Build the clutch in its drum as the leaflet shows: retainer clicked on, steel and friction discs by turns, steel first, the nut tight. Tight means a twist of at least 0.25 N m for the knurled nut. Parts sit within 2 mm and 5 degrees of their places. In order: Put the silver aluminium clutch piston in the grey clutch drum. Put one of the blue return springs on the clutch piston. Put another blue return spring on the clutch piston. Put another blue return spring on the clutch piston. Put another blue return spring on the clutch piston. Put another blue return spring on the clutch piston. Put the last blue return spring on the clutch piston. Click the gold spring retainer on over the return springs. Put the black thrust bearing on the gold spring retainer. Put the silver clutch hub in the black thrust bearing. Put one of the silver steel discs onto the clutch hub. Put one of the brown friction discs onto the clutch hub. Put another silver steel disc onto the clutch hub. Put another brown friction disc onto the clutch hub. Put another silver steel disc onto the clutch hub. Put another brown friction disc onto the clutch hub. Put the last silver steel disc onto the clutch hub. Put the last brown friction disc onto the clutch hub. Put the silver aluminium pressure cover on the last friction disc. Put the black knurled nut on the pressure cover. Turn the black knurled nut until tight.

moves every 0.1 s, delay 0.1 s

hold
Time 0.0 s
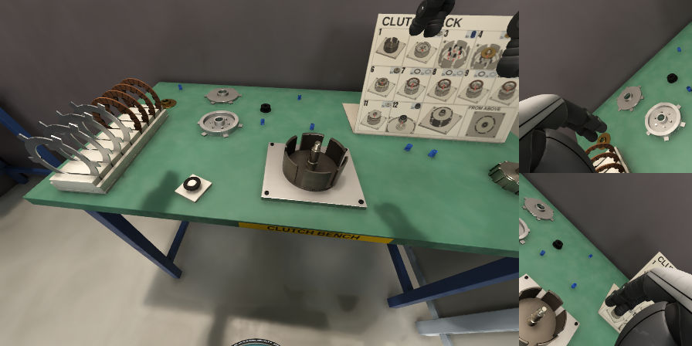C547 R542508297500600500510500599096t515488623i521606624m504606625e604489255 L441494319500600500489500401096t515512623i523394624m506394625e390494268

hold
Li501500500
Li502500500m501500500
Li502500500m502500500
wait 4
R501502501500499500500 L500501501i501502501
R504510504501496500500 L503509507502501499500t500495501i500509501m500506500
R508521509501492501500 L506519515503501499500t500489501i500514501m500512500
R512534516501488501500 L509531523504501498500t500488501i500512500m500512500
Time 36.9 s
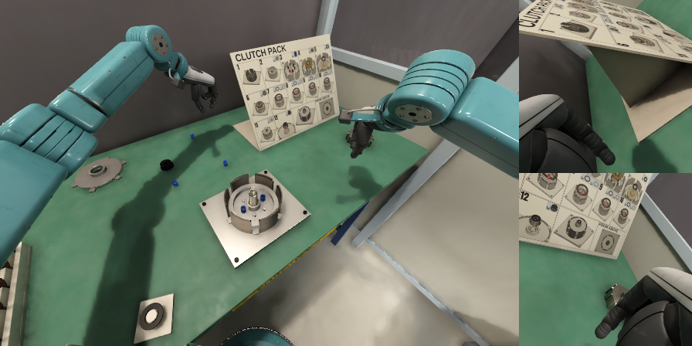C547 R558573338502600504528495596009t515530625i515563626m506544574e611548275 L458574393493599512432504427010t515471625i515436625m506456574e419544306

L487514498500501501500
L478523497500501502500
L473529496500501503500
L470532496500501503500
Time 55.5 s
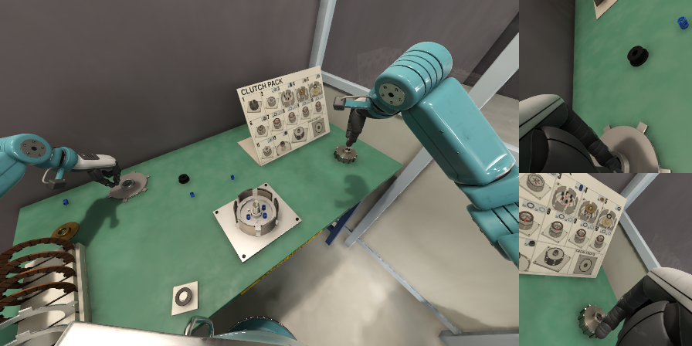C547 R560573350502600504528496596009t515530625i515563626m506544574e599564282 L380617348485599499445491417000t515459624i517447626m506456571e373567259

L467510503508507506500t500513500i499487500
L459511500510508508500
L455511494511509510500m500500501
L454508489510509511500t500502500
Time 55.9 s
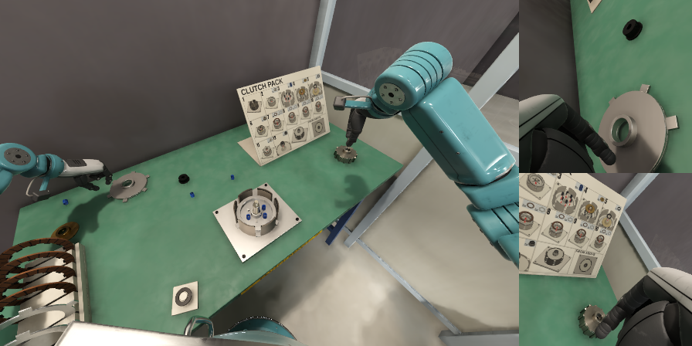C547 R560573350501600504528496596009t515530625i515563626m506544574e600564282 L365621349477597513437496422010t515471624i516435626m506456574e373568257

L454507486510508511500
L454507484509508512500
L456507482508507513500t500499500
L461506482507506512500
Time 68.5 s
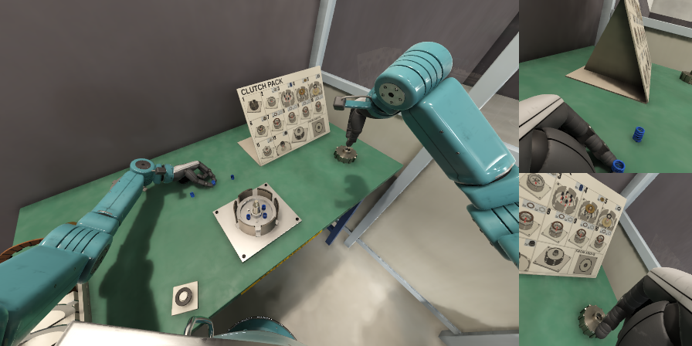C547 R560573350502600504528496596009t515530625i515563626m506544574e599564283 L456632361577558473466500406002t515465624i516440626m507456568e411591283

Lt499504500i499497500
Lt499506500i499497500
Li500497500
Lt499504500i500497500
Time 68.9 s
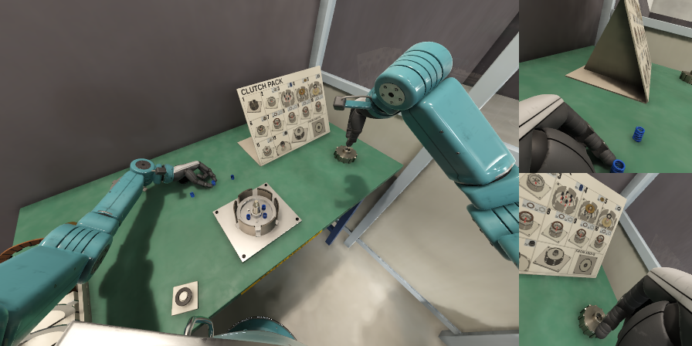C547 R560573350502600504528496596009t515530625i515563626m506544574e599564283 L456632361577558473466500406007t516468624i515437625m507456568e411591283

Lt499503500
L499496500
L499488500t499502501i500501500
L500483500500501501500t500497500i500504499m499501506
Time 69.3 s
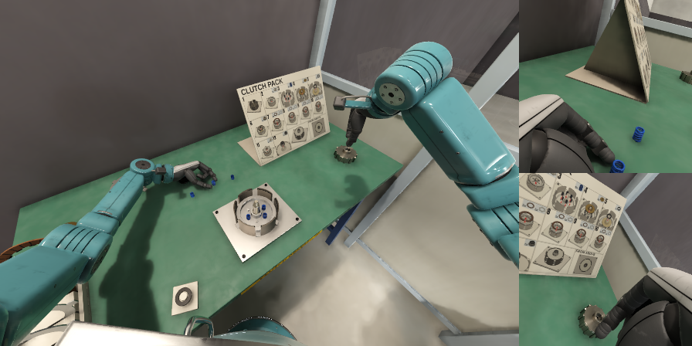C547 R560573350502600504528496596009t515530625i515563626m506544574e599564282 L456632361577558473466500406012t515472624i515434625m507456568e411591282

L501483500501502504500t501491498i501509498m499501504
L502486501503503509500t501499500i500499500m500500505
L503490502504504513500t500502501
L504493502505504516500
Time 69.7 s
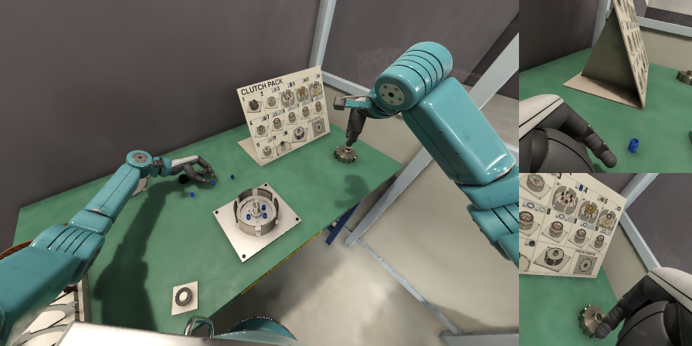C547 R560573350502600504528496596009t515530625i515563626m506544574e599564282 L456626361572563472464500407004t515467623i516440624m506457572e408590282

L504496501506504517500
L504498500507504517500
L504499500508503517500
L503499500508502517500
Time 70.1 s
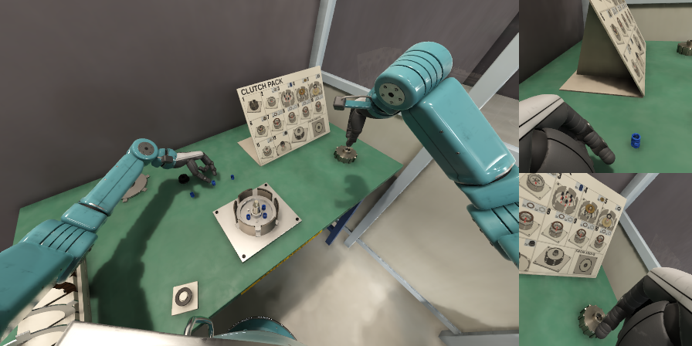C547 R560573350502600504528496596009t515530625i515563626m506544574e599564283 L457625362554580474459498409010t515471625i515435625m507456574e405587283

L503499499508502516500
L503500498508502516500
L503500497508501517500e494495500
L503500497508500517500
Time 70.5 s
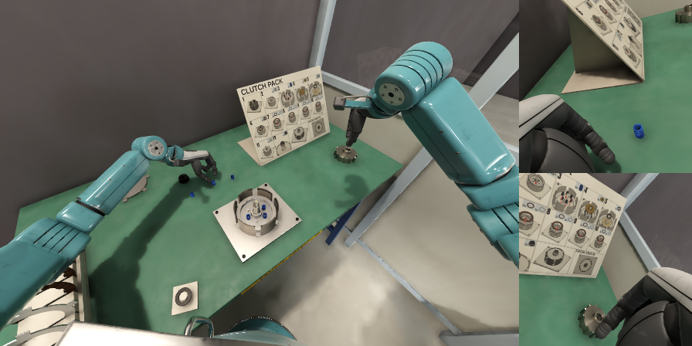C547 R560573350502600504528496596009t515530625i515563626m506544574e599564283 L457625362532593484457499410010t515471625i515435625m507456574e403586282

L503500497508500517500
L503500497508500517500
L504499497508500516500
L504499498508499516500
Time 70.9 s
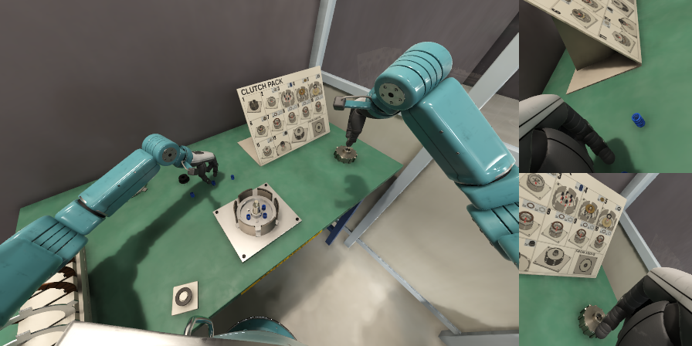C547 R560573350502600504528496596009t515530625i515563626m506544574e599564283 L457625361508600495457499410010t515471625i515435625m507456574e402585283

L503499498508499517500
L502499499507499513500
L502499499
L501500499501500502500
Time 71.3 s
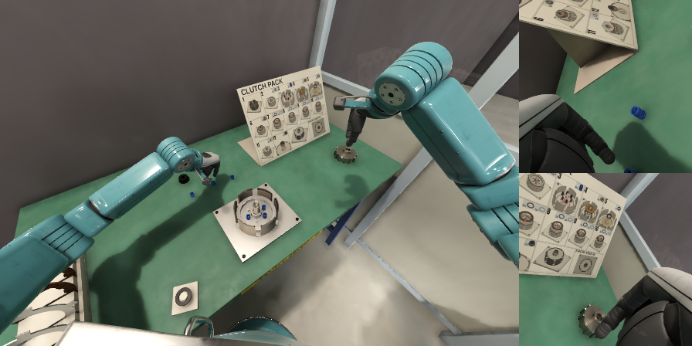C547 R560574350502600504528496596009t515530625i515563626m506544574e599564282 L457625361486599507458500409010t515471625i515435625m507456574e404586283

hold
hold
L500507500
L500513500
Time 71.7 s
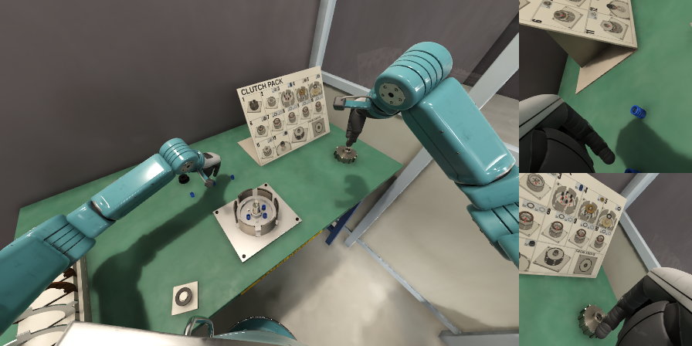C547 R560573350502600504528496596009t515530625i515563626m506544574e599564282 L458625360484598507458500409010t515471625i515435625m507456574e404586284

L500516499
L500514500
L500509500
hold
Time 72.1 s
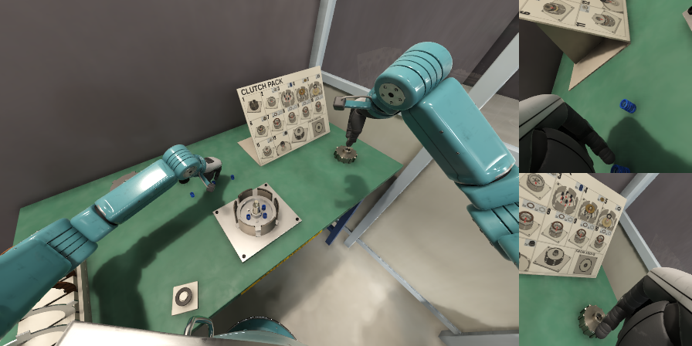C547 R560573350502600504528496596009t515530625i515563626m506544574e599564282 L458630360484598507458500409010t515471625i515435625m507456574e405588282

hold
L500500500
hold
Lt500493499i500504500
hold
Lt500494500i500504500
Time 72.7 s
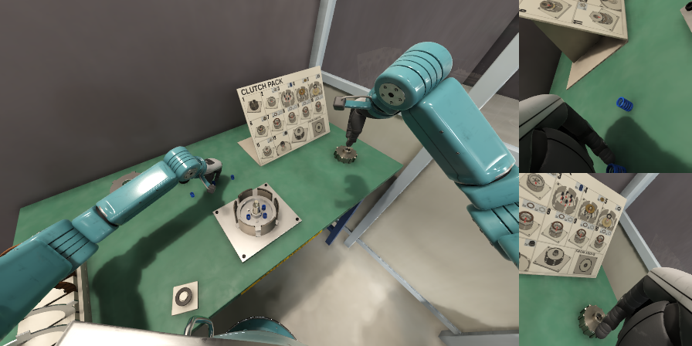C547 R560573350502600504528496596009t515530625i515563626m506544574e599564282 L458631360484598507458500409006t515468624i515437625m507456574e405588282

Lt500497500i500504500
Lt500501500i500505500
Lt500498499i500503499
Lt500496499m500500497
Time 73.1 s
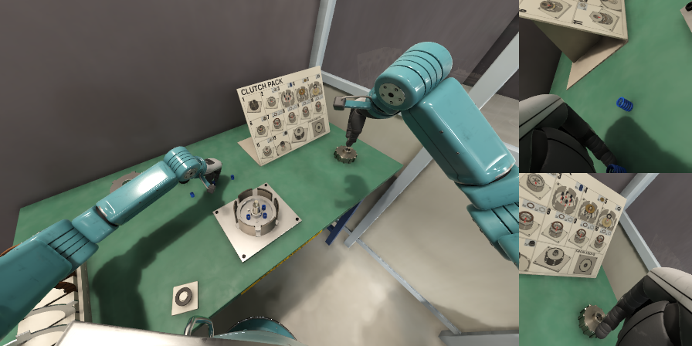C547 R560573350502600504528496596009t515530625i515563626m506544574e599564282 L458631360484598507458500409003t515466624i516440626m507456574e405588282

Lt501493499i501503499
L500496499t501494499m500500497
L501488499500502500500m500500497
L504482496500507500500t500497499i500505499
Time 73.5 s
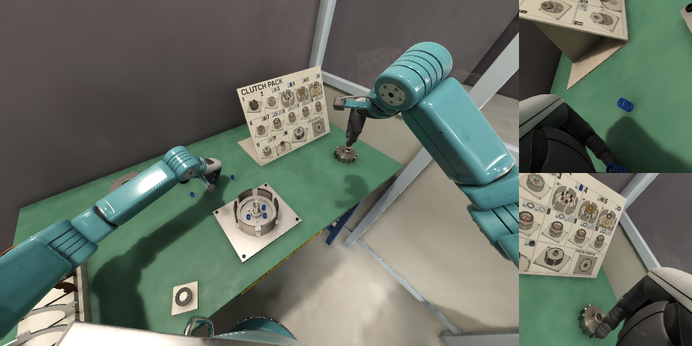C547 R560573350502600504528496596009t515530625i515563626m506544574e599564282 L458630360484598507458500409001t515464624i516440626m507456571e405588282

L508480491500513500500
L515478485500518499500
L521476479500520499500
L527474472500520500500
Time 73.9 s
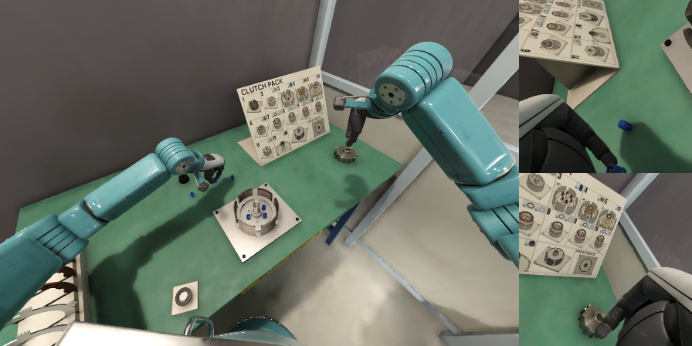C547 R560573350502600504528496596009t515530625i515563626m506544574e600564282 L462621356487598511441501419001t515465624i516440626m507456569e402585283

L531474468500520500500
L534474466499520500500
L536476464499520500500
L537479463499521500500
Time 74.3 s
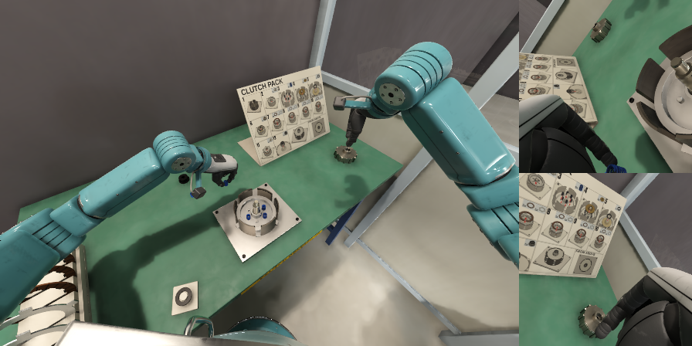C547 R560573350502600504528496596009t515530625i515563626m506544574e600564283 L476610342490598515420501440001t515465624i516440626m507456569e401582285

L536483462499521500500
L534489464500520500500
L532496465500520500500
L528503470499520500500
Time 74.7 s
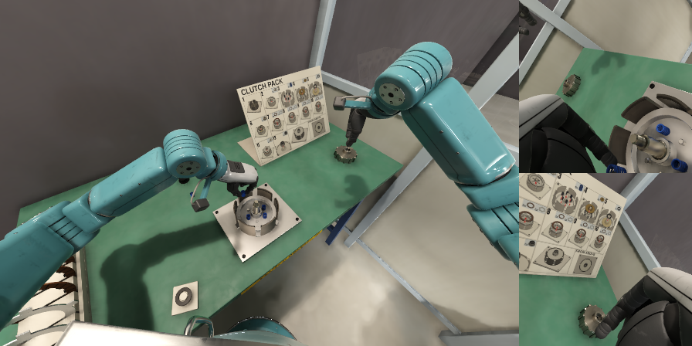C547 R560573350502600504528496596009t515530625i515563626m506544574e599564283 L490604327494598517406500466001t515465624i516440626m507456569e406582289

L522510476499520500500
L513518485499516500500
L506527493
L502532498500503500500
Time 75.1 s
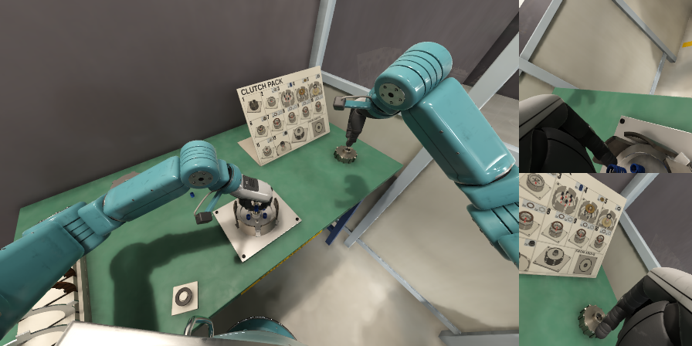C547 R560573350502600504528496596009t515530625i515563626m506544574e599564282 L498609318498598517400500490001t515465624i516440626m507456569e410584290

L500532500
L499523500
L499511500
hold
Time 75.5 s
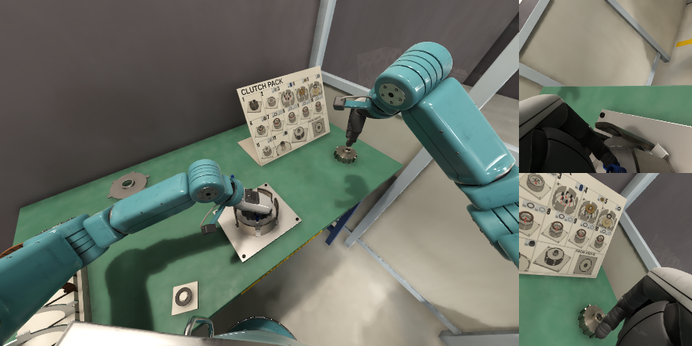C547 R560573350502600504528496596009t515530625i515563626m506544574e600564282 L498621318498598517400500491001t515465624i516440626m507456569e410588285

hold
hold
L500503500
L500507501
L500510501
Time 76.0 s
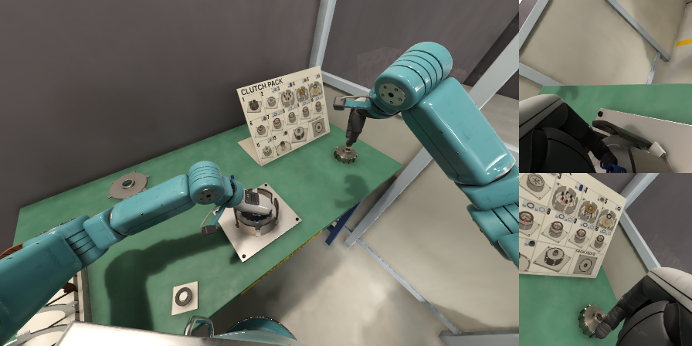C547 R560573350502600504528496596009t515530625i515563626m506544574e599564282 L498622318498598518400500491001t515465624i516440626m507456569e410588285

L500509500
L500505499
L500502500
hold
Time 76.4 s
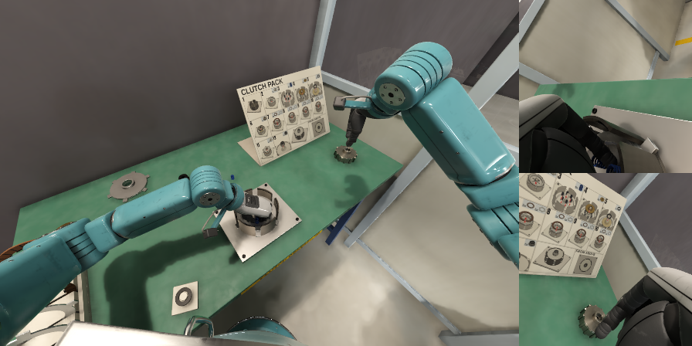C547 R560573350502600504528496596009t515530625i515563626m506544574e599564282 L498625318498598517400500491001t515465624i516440626m507456569e410589284

L500500500
hold
Lt500498499i500502499
Lt501500500i500501500
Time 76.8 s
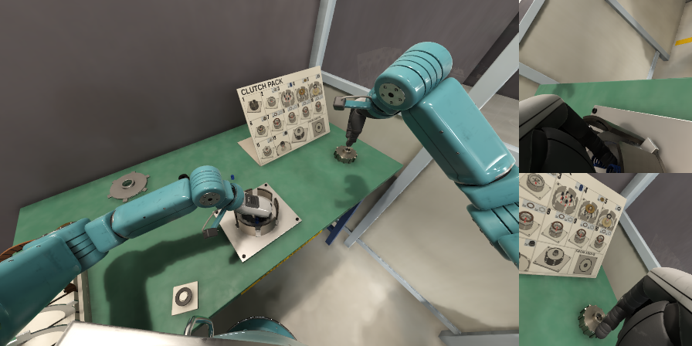C547 R560573350502600504528496596009t515530625i515563626m506544574e599564282 L498625318498598518400500491001t515465624i516440626m507456569e410589284

Lt500501500i500499500
Lt500502500i500498500
Lt500502500i500497500
Lt500503500i500497500
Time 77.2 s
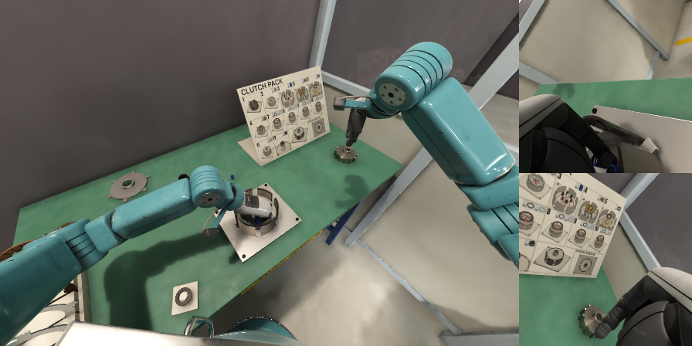C547 R560573350502600504528496596009t515530625i515563626m506544574e599564282 L498625318498598518400500491004t515467624i516439626m507456569e410589284

Lm500500502
hold
Lm500500502
Lm500500502
L500495500m499500502
L500487500m499500502
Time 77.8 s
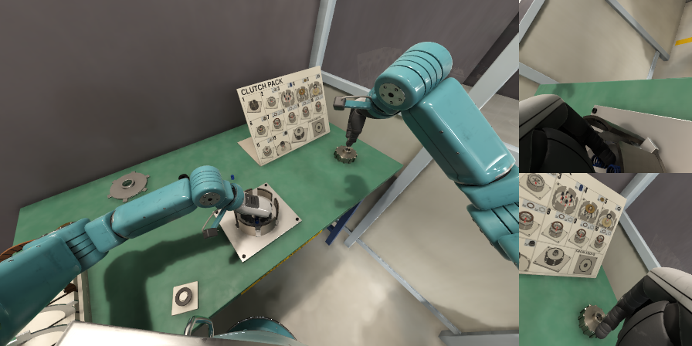C547 R560573350502600504528496596009t515530625i515563626m506544574e599564282 L498625318498598517400500491008t515469624i516436626m507456572e410589284

L500478500m500500502
L500470500
L497465506498497499500m500500501
L491466516496491499500
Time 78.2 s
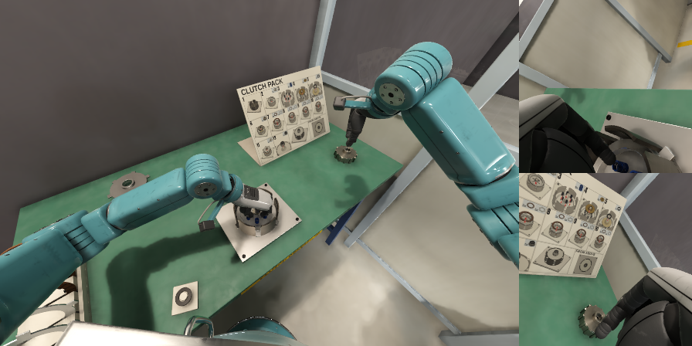C547 R560573350502600504528496596009t515530625i515563626m506544574e599564282 L498614318498598517400500491008t515469624i516436626m506456574e410587287

L483475530495486499500
L479487542495483498500
L477501549495482498500
L478513550496482498500
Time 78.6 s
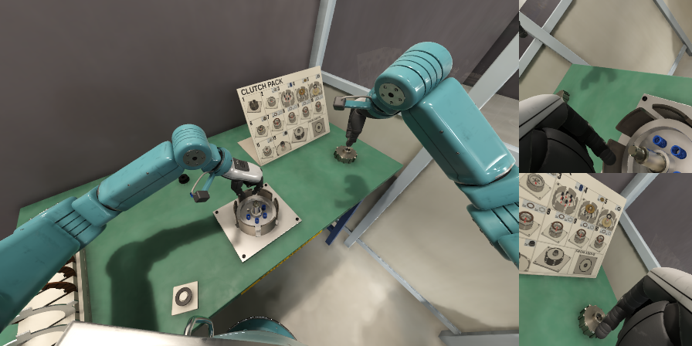C547 R560573350502600504528495596009t515530625i515563626m506544574e600564283 L491606332498599510404501471008t515469624i516436626m506456574e409581291

L479520549497482499500
L480525547497482499500
L480527545497481498500
L479529544498481498500
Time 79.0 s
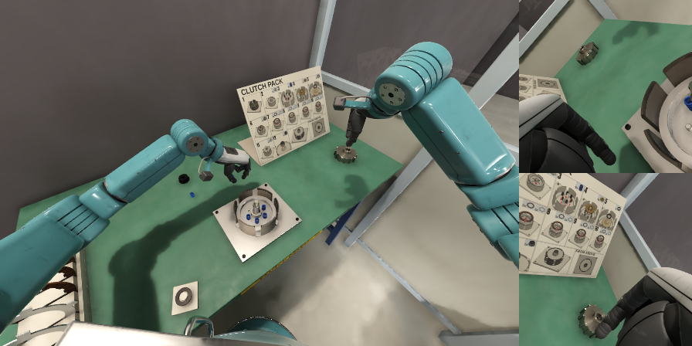C547 R560573350502600504528495596009t515530625i515563626m506544574e599564282 L483614352499600503415500447008t515469624i516436626m506456574e410581291

L480526539498483499500
L484520530499487500500
L490512519500492500500
L496506508
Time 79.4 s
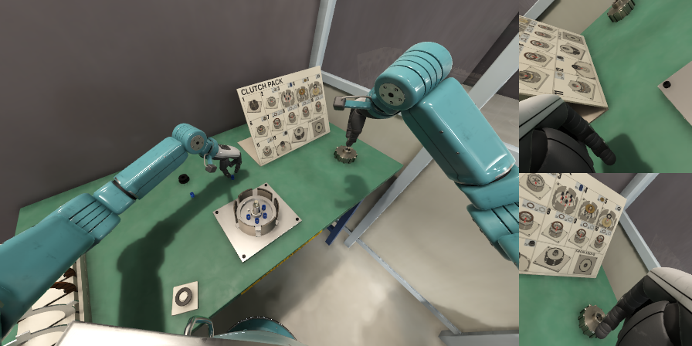C547 R560573350502600504528496596009t515530625i515563626m506544574e599564282 L475624366500600499429499430008t515469624i516436626m506456574e414582293

L499502502501499500500
hold
hold
L500506500t500502500i499499500
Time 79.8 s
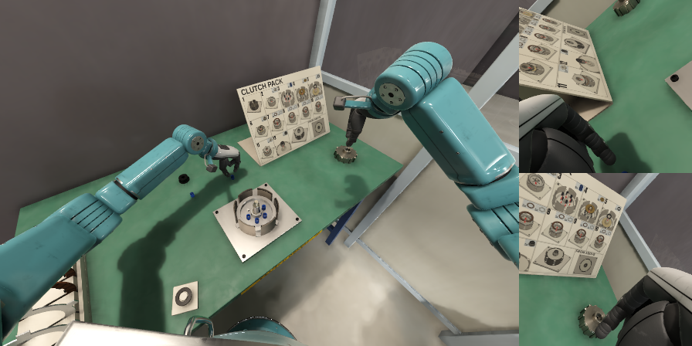C547 R560573350502600504528496596009t515530625i515563626m506544574e599564282 L475625367500600500430500429008t515469624i516436626m506456574e415582293

L500513501
L500516501
L500514500
L500509500
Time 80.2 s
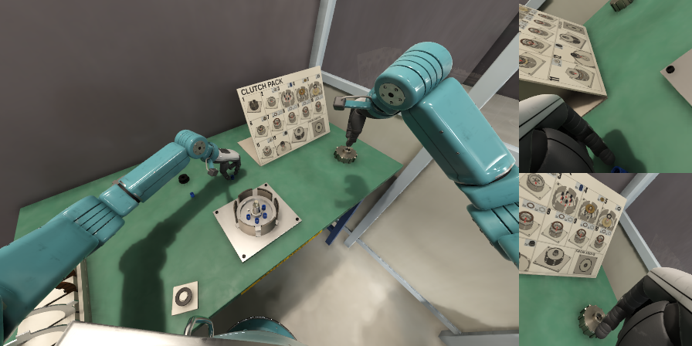C547 R560574350502600504528496596009t515530625i515563626m506544574e599564282 L475629367500600500430500429010t515471624i515435626m506456574e416583293

hold
L500500500
hold
hold
Lt500494500i501507500
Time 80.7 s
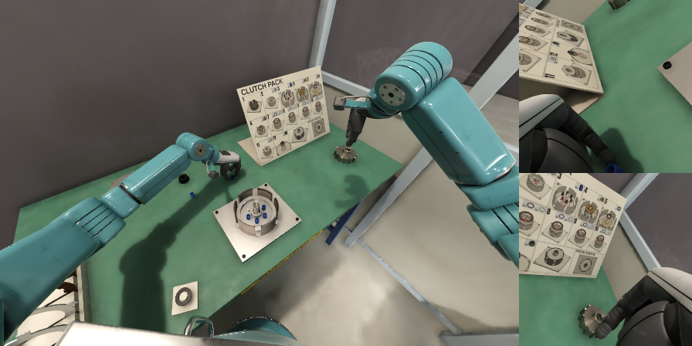C547 R560573350502600504528496596009t515530625i515563626m506544574e599564282 L475631367500600500430500429010t515471624i515435626m506456574e417584292

hold
Lt500494500i501507500
Lt500495500i501507500
Lt501497499i501505498
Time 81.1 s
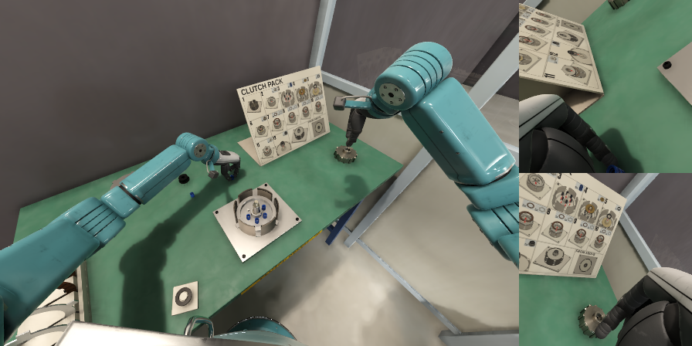C547 R560573350502600504528496596009t515530625i515563626m506544574e599564282 L475631367500600500430500429003t515466625i516441627m506456574e416584292

Lt501496498i501506497m500500497
hold
Li500503499m500500497
L500495499500499500500m500500497
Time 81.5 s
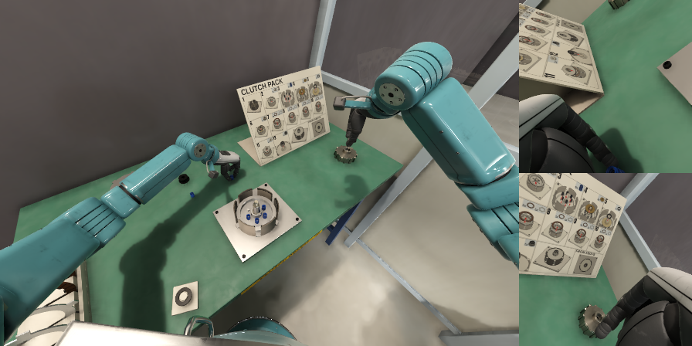C547 R560573350502600504528496596009t515530625i515563626m506544574e600564282 L475631367500600500430500429002t515467624i516443625m506456572e416584292

L501487499500498500500
L505479491500496500500
L512473478500492500500e489499496
L517471465500490500500
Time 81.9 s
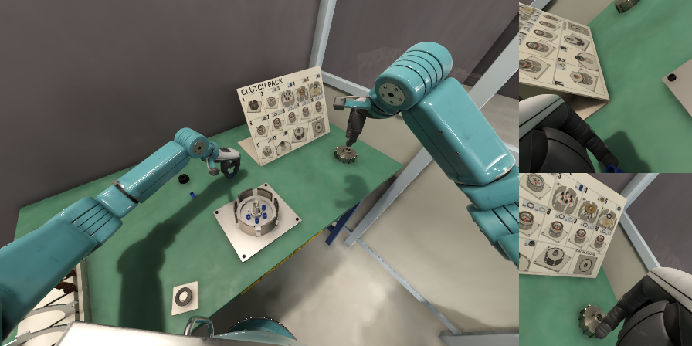C547 R560574350502600504528496596009t515530625i515563626m506544574e600564282 L476625365500600500433500426002t515466624i516442626m506456569e415583292

L519471457499489500500
L519473453499490500500
L519475452499490500500
L520479452500490500500
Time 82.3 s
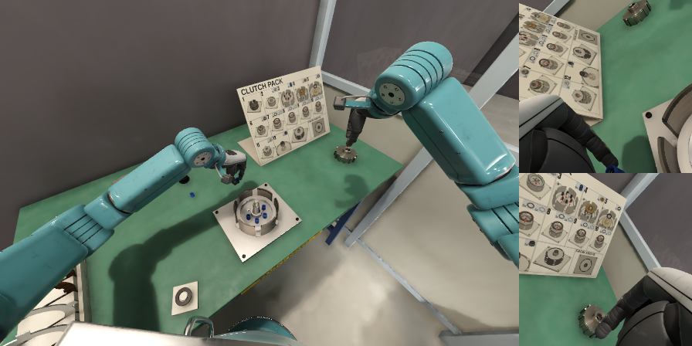C547 R560573350501600504528496596009t515530625i515563626m506544574e599564282 L483613347500600500445500416002t515466624i516442626m506456569e411585289

L521485451500490500500
L517499461499492501500
L510518479499495501500
L505531493
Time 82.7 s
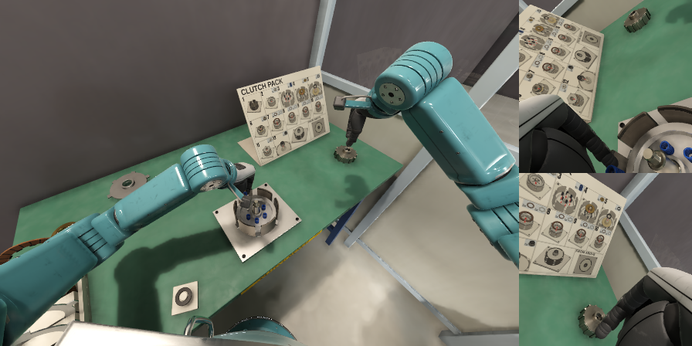C547 R560573350501600504528496596009t515530625i515563626m506544574e599564283 L491609329500600500457500410002t515466624i516442626m506456569e415590287

L501532498499499500500
L500523499
L500511500
L500503500
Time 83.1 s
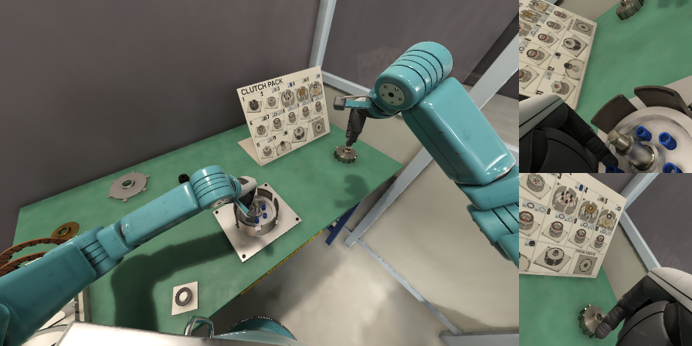C547 R560573350502600504528496596009t515530625i515563626m506544574e600564283 L491620328500600499458499409002t515466624i516442626m506456569e416594282

hold
hold
L501502501
L502505501
L501506501
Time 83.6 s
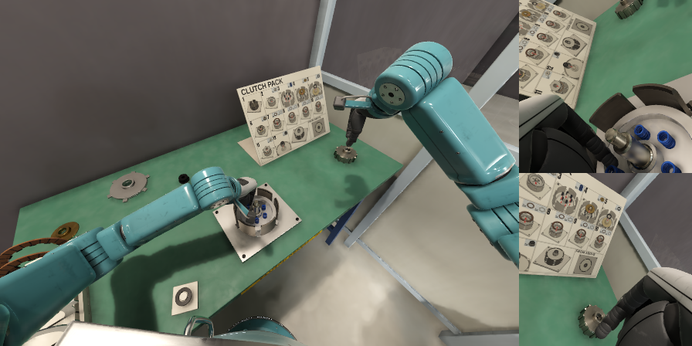C547 R560573350502600504528496596009t515530625i515563626m506544574e599564283 L491621329500600500458500409002t515466624i516442626m506456569e416594281

L500506500
L500507500
L500507500t500497499i501505498m500500499
hold
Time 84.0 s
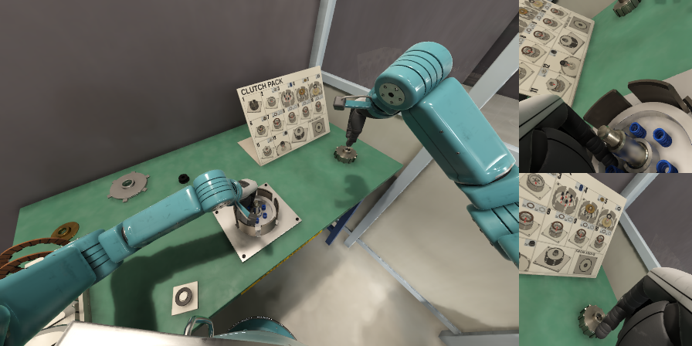C547 R560573350502600504528496596009t515530625i515563626m506544574e600564282 L492624329500600499458499409002t515466624i516442626m506456569e416595281

hold
hold
Li500502499
Lt500499500i500501500
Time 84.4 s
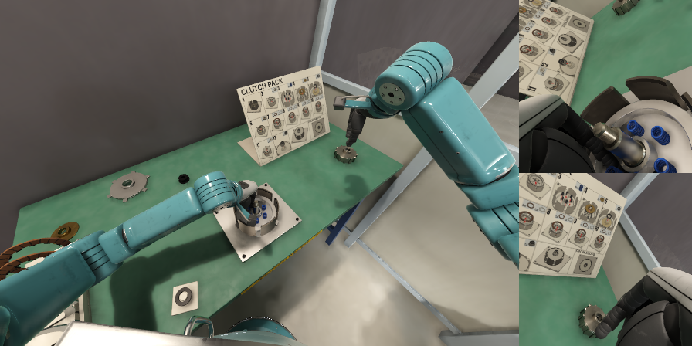C547 R560573350502600504528496596009t515530625i515563626m506544574e600564282 L492625329500600500458500409002t515467624i516443625m506456568e416595280

Lt500501500i500499500
Lt500502500i500499500
Lt500502500i500498500
Lt500503500i500498500
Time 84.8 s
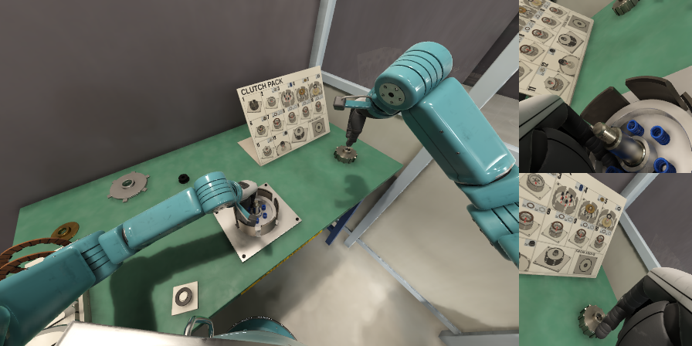C547 R560573350502600504528496596009t515530625i515563626m506544574e599564282 L492625329500600499458500409004t515468624i516442625m506456568e416595280

Lt500502500i499497500
Lt501500500i499497500m500500502
L500499500i499497500
L500492500m500500502
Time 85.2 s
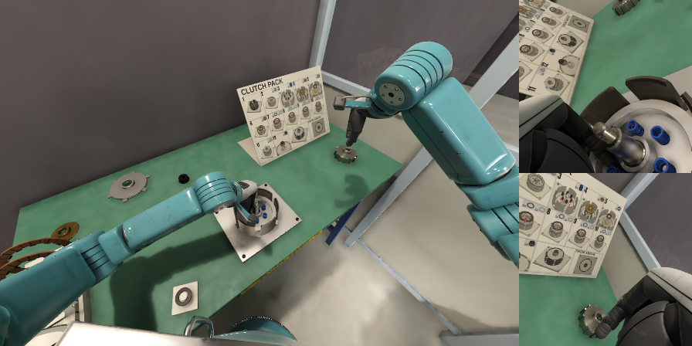C547 R560573350502600504528496596009t515530625i515563626m506544574e599564282 L492625329500600499458499409008t515471624i515439625m506456569e416595280

L500482500m500500502
L500473500i500499500m500500502
L500469501500501500500m500500502e502489514
L499474501501504500500m500500502e498488512
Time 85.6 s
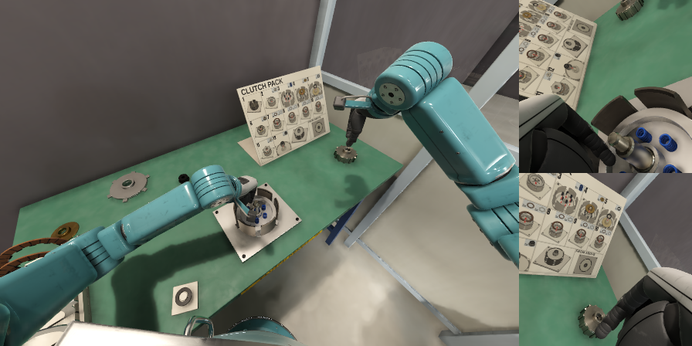C547 R560573350502600504528496596009t515530625i515563626m506544574e599564283 L492618329500600500458500409008t515470624i515437625m506456572e416594282

L496482502501508500500
L489490505500514500500m500500501
L482496508500518500500
L474502511500520500500
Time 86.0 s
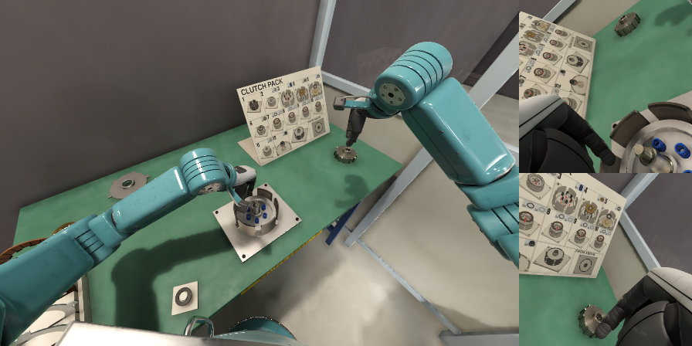C547 R560573350501600504528496596009t515530625i515563626m506544574e599564283 L490610330500600501448500415008t515470624i515437625m506456574e413589286

L469505512500520500500
L465508513500520500500
L464510514500520500500
L462512515500520500500
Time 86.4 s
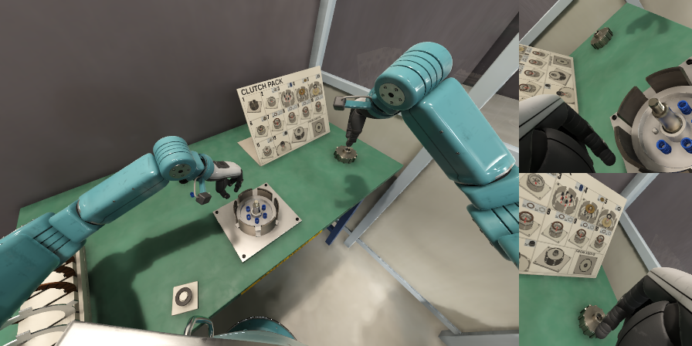C547 R560573350501600504528496596009t515530625i515563626m506544574e600564282 L478612335500600501426500433008t515470624i515437625m506456574e400583283

L461514514500520500500
L459514513500520500500
L459514513500520500500
L459514513500520500500
